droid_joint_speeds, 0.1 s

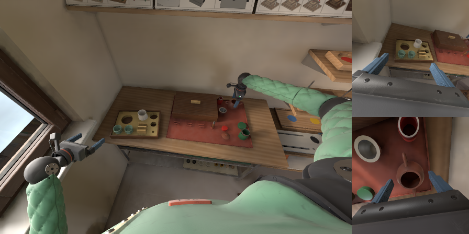R joints 48 59 -68 71 75 -69 -58, 778 -639 70, 0 0 -100, 93 -36 0, 93. L joints -20 12 15 141 43 -67 -23, 532 295 287, 78 -37 -50, -43 -90 0, 110. Torso joints 914. Base. Head -13 52. Camera 132 -21 866, 60 -14 -79, -22 -97 0

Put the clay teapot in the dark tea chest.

[-0.05, -0.06, 0.00, -0.09, -0.02, 0.07, -0.03, 0.16, 0.00, 0.00, 0.00, 0.00, 0.00, 0.00, 0.00, 0.00, 0.000, 0.000, 0.000, 0.00, 0.00, 0.00]
